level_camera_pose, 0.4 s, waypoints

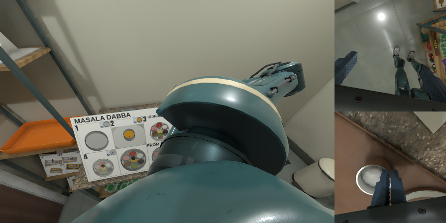R 123 552 441, -1 100 0, -90 -1 44, 5. L -508 176 -218, 0 100 0, 41 0 91, 110. Base. Head -66 43. Camera 1440, 0 68 73, 100 0 0
R531638360499600500410499544005 L373544196500600500541500591110 B500500500 E500500

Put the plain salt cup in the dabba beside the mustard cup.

R531637360499600500410500544000 E501500
